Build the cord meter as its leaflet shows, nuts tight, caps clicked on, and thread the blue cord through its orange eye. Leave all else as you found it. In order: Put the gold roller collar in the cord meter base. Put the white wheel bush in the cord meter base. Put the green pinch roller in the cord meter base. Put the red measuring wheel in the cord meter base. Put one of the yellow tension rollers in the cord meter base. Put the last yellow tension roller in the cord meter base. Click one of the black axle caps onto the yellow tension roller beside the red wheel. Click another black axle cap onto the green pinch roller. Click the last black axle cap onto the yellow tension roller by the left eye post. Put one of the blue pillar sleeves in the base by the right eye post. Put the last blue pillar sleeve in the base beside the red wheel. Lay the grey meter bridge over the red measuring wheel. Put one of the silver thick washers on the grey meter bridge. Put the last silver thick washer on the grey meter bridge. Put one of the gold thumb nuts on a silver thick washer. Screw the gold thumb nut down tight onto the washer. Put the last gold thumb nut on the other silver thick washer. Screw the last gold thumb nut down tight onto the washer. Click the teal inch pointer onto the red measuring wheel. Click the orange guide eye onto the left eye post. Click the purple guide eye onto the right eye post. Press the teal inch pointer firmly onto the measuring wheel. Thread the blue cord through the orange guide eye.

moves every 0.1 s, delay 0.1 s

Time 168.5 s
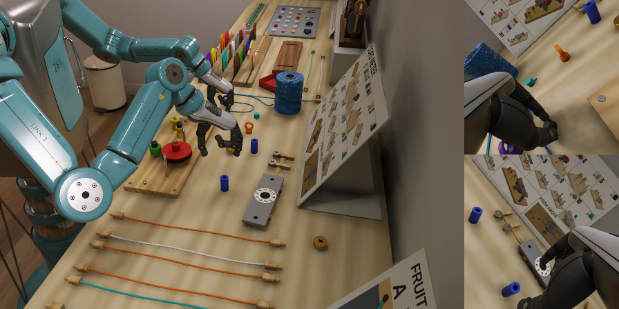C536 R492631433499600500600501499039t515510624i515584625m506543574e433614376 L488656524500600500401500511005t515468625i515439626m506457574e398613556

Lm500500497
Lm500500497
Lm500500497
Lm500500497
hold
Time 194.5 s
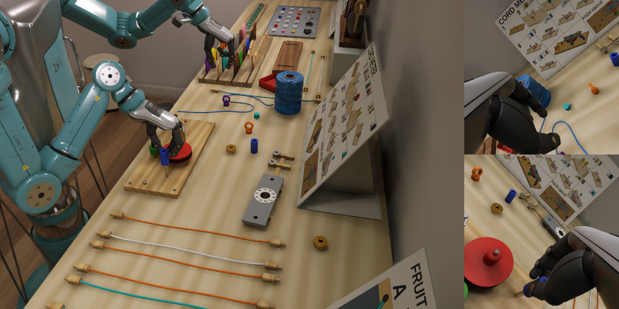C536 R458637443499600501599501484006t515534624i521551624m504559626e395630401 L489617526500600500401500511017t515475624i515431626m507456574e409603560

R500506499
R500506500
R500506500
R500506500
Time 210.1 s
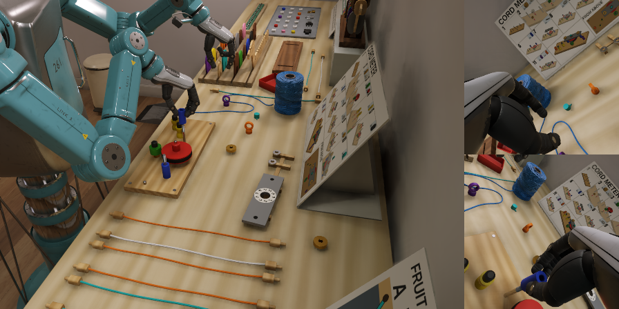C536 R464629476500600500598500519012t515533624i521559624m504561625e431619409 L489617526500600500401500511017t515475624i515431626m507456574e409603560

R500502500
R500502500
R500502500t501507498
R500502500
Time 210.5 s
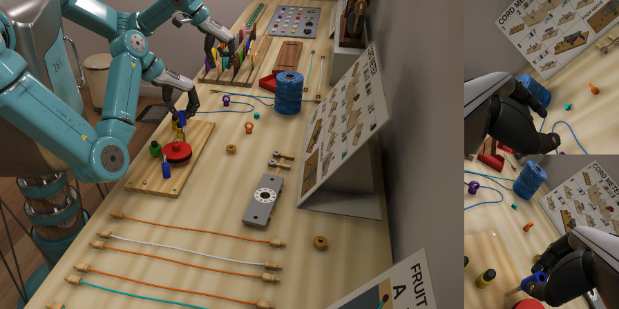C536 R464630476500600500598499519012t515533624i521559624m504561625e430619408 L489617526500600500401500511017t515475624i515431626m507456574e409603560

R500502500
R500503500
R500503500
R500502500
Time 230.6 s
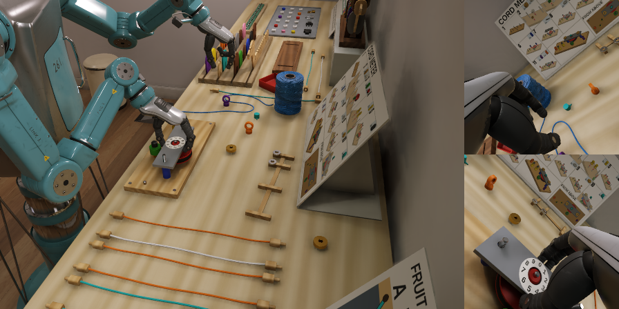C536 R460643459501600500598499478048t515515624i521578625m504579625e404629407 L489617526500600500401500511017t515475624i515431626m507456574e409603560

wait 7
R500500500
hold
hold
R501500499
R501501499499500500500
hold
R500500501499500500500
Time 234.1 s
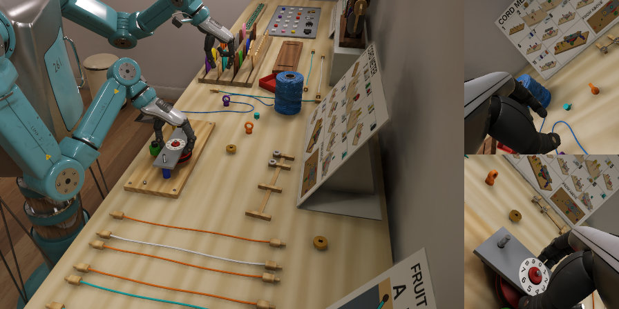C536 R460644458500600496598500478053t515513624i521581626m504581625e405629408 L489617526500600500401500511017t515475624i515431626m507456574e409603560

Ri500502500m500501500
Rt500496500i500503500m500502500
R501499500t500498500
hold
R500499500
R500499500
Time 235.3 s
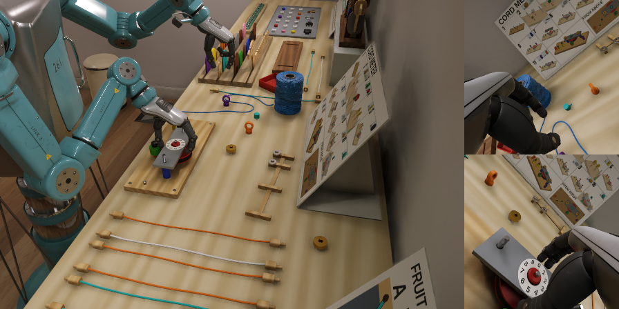C536 R460644458500600496598500478061t515509624i521585626m504585625e405628408 L489617526500600500401500511017t515475624i515431626m507456574e409603560

R501490499501500500500
R500488499502500500500
R500486500
R500487500501500500500
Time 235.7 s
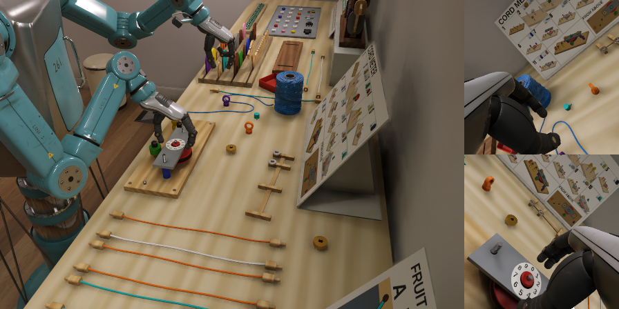C536 R461639458500600498598500478061t515509624i521585626m504585625e406628409 L489617526500600500401500511017t515475624i515431626m507456574e409603560

R501489499501500500500
R501492499
R500495500
hold
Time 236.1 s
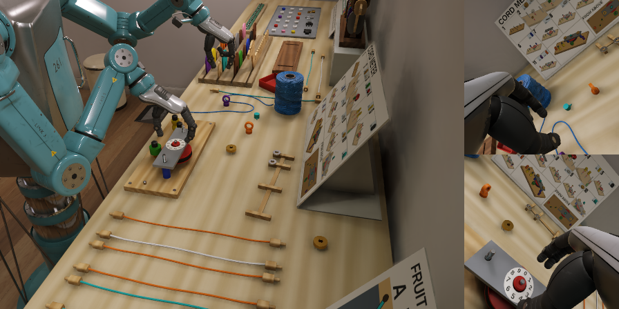C536 R461635458500600499598500478061t515509624i521585626m504585625e408628411 L489617526500600500401500511017t515475624i515431626m507456574e409603560

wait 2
Rt500499500i500501500m500499500
Rt500495501i499506501m500488496
Rt500488500i496514500m501470481
Rt500483499i495517498m502465463
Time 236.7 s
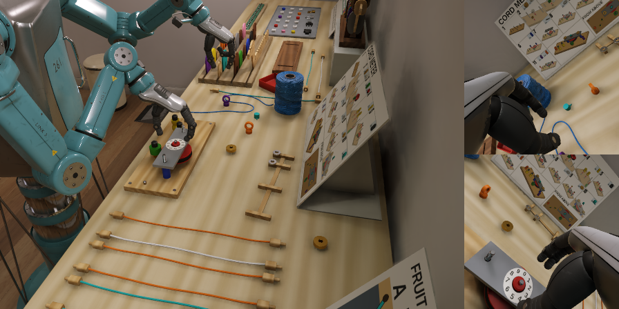C536 R461634458500600499598500478062t515507625i521587626m504581624e408627411 L489617526500600500401500511017t515475624i515431626m507456574e409603560

Rt501485498i496513497m502473460
Ri498507498m501489473
Rt500496499
Rm500499494
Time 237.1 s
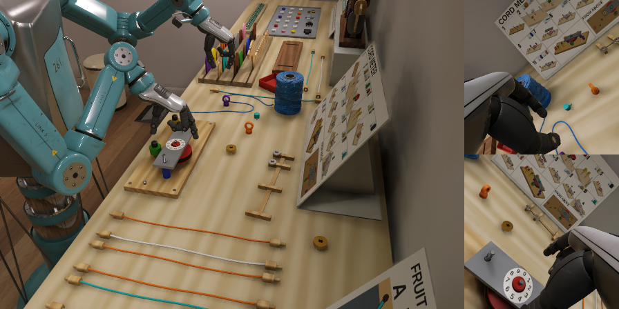C536 R461634458500600499598500478070t515489623i516605624m506544581e408627411 L489617526500600500401500511017t515475624i515431626m507456574e409603560

Rm500500496
hold
hold
hold
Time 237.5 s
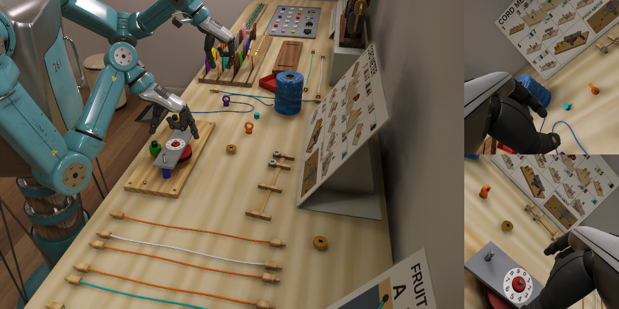C536 R461634458500600499598500478072t515488623i516606624m506544575e408627411 L489617526500600500401500511017t515475624i515431626m507456574e409603560

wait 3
R507499499501497500500t500504501i499496501e507499494
R514499498501493500500i499490503m500500499e513498491
R521498497500490500500t500513503i500482503m500500497e515497490
R526498497500487500500t500506501i500493501m501500500e517497489
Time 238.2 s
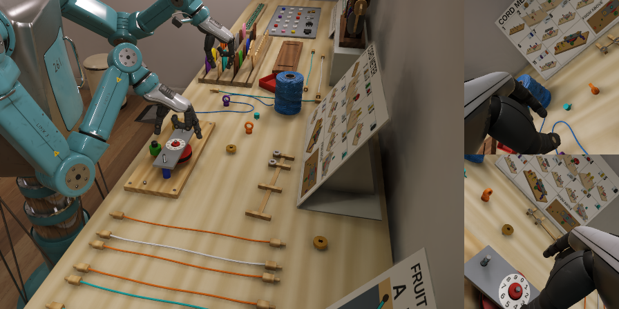C536 R464634458500600500598500483067t515491624i515602625m506544574e411627409 L489617526500600500401500511017t515475624i515431626m507456574e409603560

R531498497500485500500t500509500i500494499m500500501e520495487
R535498496500483500500t500508499i500495499e523494484
R536498496501482499500t500508499i500492499e528490478
R535501497501482499500t500510500i500491500e533486470
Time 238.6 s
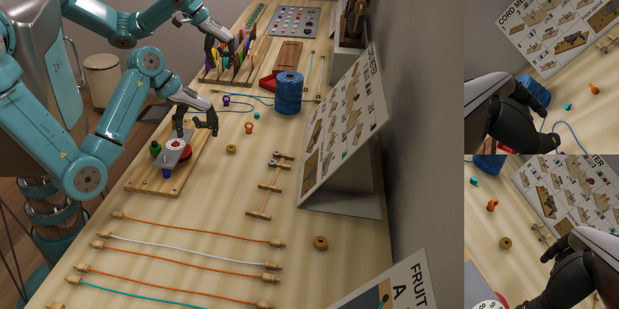C536 R476633457500600499600500504049t515502625i515589626m506544574e419625405 L489617526500600500401500511017t515475624i515431626m507456574e409603560

R534504498500483500500t500510500i500496500e532483471
R533507499500483500500t500506500i500495500e524485479
R532508500501482500500t500508500i500495500
R531508501501482500500t500504500i500493500
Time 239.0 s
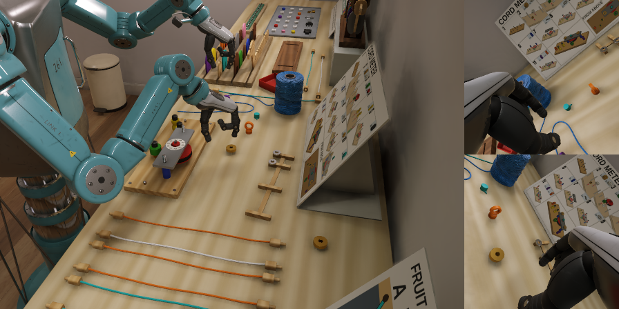C536 R493635456500600499594500533033t515513625i515580626m506544574e432618394 L489617526500600500401500511017t515475624i515431626m507456574e409603560

R532508501501483500500t500509500
R532508501501483499500t500503500i500494500
R532508501500482499500t500504500i500495500
R532509500500482500500
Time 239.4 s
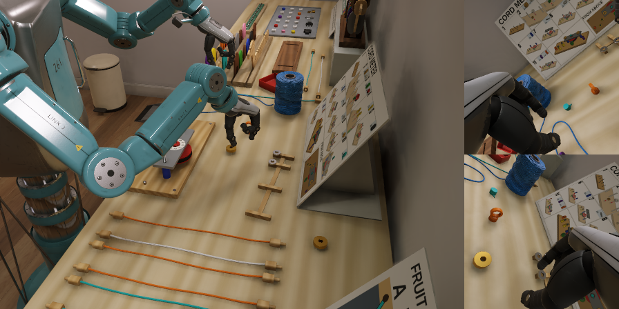C536 R505638457500600500585500553023t515520625i515574626m506544574e440613392 L489617526500600500401500511017t515475624i515431626m507456574e409603560

R531511500500483500500t501509498i501491498m500500498
R530513501501485499500t500502500i500499500m501500500
R525518501501489499500t500503499i500496499
R519522500500493500500t499498501i499503501m500500501
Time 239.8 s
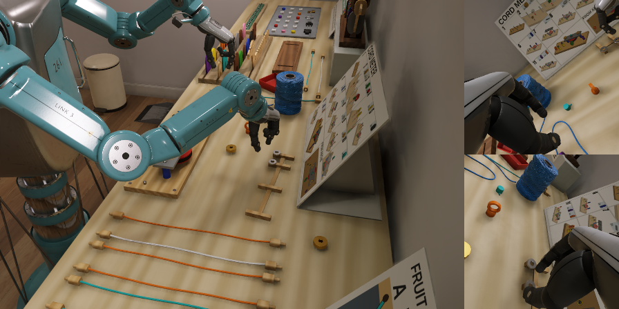C536 R518642457500600500569500573014t516526624i516567625m506544573e448606394 L489617526500600500401500511017t515475624i515431626m507456574e409603560

R512520500500495500500
R507513499
R503506499
R501502500
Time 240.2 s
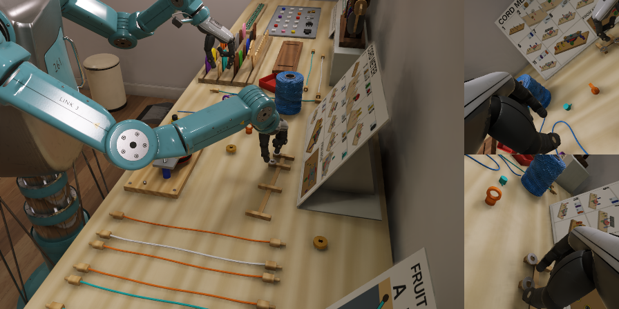C536 R524650457500600500563500578018t515524625i515570626m506544574e451603399 L489617526500600500401500511017t515475624i515431626m507456574e409603560

hold
hold
R500502500
R500503500
R500504500
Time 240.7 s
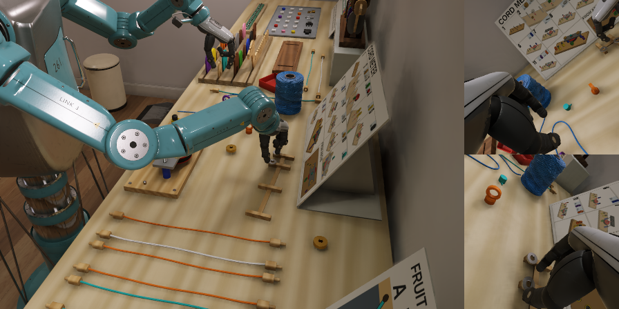C536 R525651457500600500563500578018t515524625i515570626m506544574e451603399 L489617526500600500401500511017t515475624i515431626m507456574e409603560

R501505499
R501507499
R501507500
R500507500
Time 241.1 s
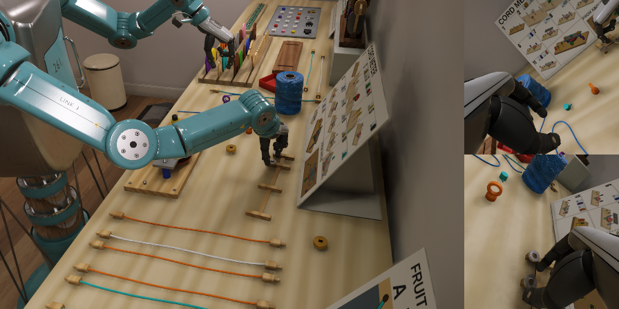C536 R525653457500600500563500578018t515524625i515570626m506544574e450603399 L489617526500600500401500511017t515475624i515431626m507456574e409603560

R500505500
R500504500
R500503500
hold
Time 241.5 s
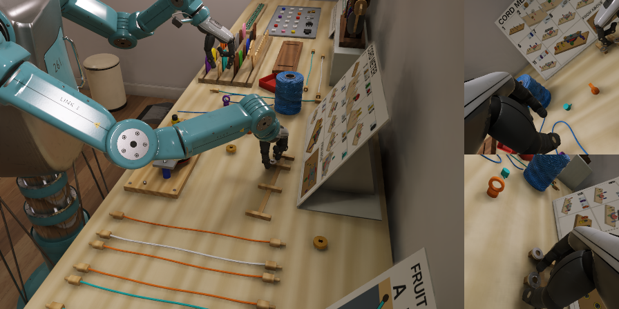C536 R525655457500600500563500578018t515524625i515570626m506544574e450603400 L489617526500600500401500511017t515475624i515431626m507456574e409603560

hold
hold
Rt500507500i500493500
hold
Rt500507500i500493500
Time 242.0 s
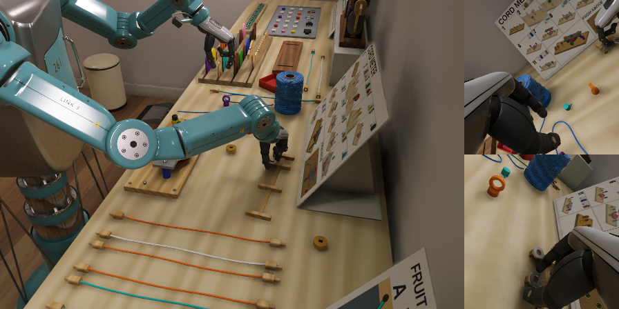C536 R525656457500600500563500578013t515527625i515567626m506544574e450603400 L489617526500600500401500511017t515475624i515431626m507456574e409603560

Rt500505500i501493500
Rt500501499i500497499
Rt500505498i501493498m500500499
Rt501511496i502490496m500500497
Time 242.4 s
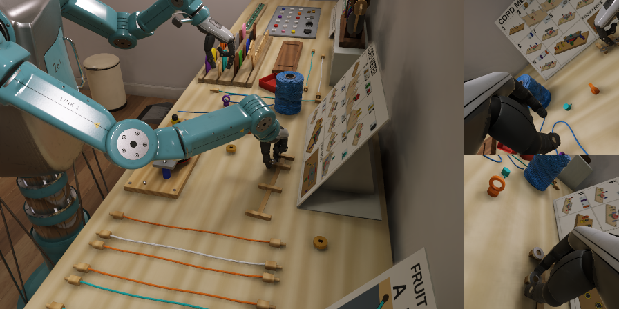C536 R525656457500600500563500578008t515530625i515562626m506544574e450603400 L489617526500600500401500511017t515475624i515431626m507456574e409603560

Rt501514496i502488496
Rm500500497
Rm500500497
Rt502512497m500500497
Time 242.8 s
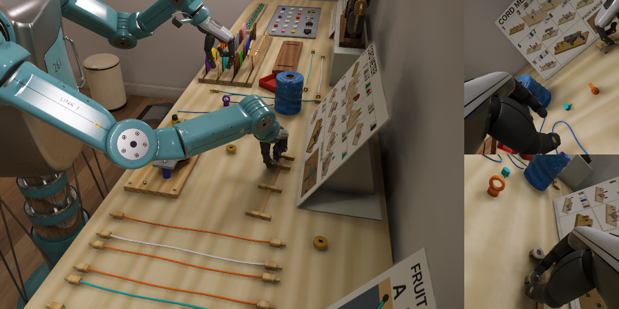C536 R525656457500600500563500578006t515531624i516561625m506544571e450603400 L489617526500600500401500511017t515475624i515431626m507456574e409603560

Rm500500497
hold
Rm500500497
hold
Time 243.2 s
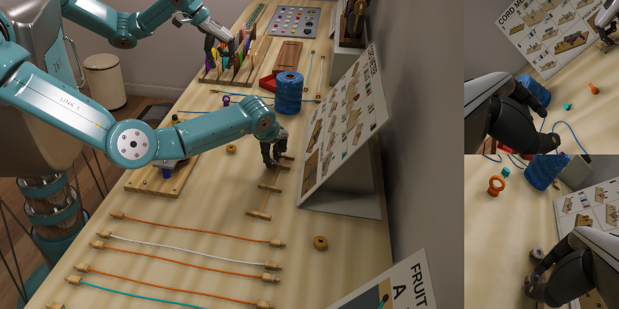C536 R525656457500600500563500578007t515531624i516561625m506544567e450603400 L489617526500600500401500511017t515475624i515431626m507456574e409603560

Rm500500497
hold
hold
R500498500m500501498
R500497500
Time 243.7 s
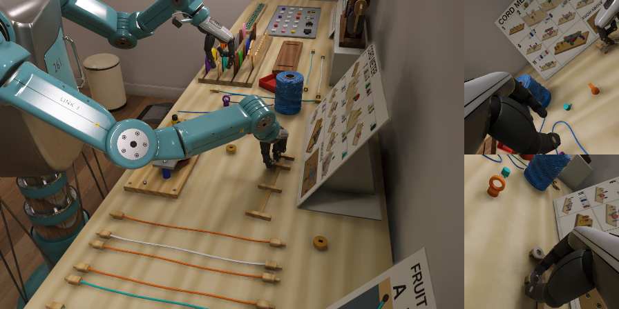C536 R525656457500600500563500578007t515531624i516561625m507544564e450603400 L489617526500600500401500511017t515475624i515431626m507456574e409603560

R500495500
R500495500
R500494500
R500493500
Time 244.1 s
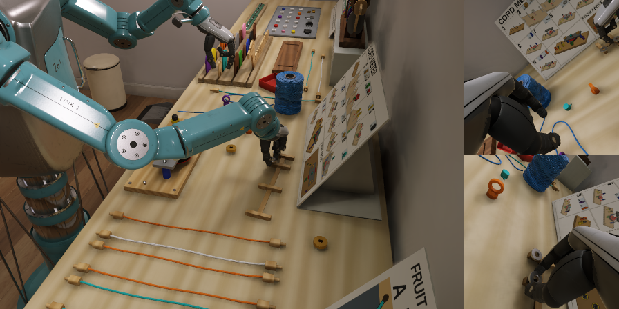C536 R525654457500600500563500578007t515531624i516561625m507545562e450603400 L489617526500600500401500511017t515475624i515431626m507456574e409603560

R500493500
R500495499
hold
hold
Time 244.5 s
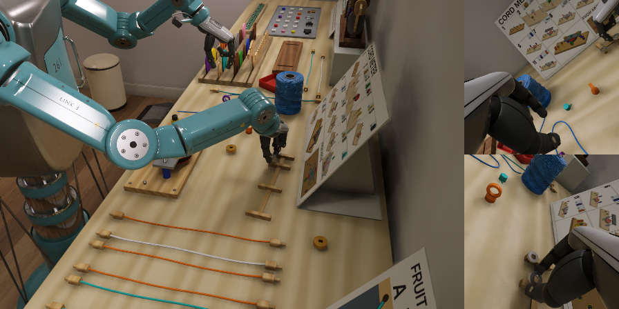C536 R525651457500600500563500578007t515531624i516561625m507545562e451603399 L489617526500600500401500511017t515475624i515431626m507456574e409603560

hold
R494486500
R487474499
R478476496
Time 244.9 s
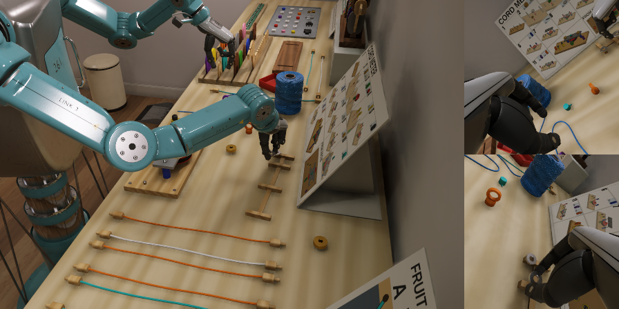C536 R523647457501600500563499578007t515531624i516561625m507545562e450603398 L489617526500600499401500511017t515475624i515431626m507456574e409603560

R471484493
R467489491
R466491491
R465492491
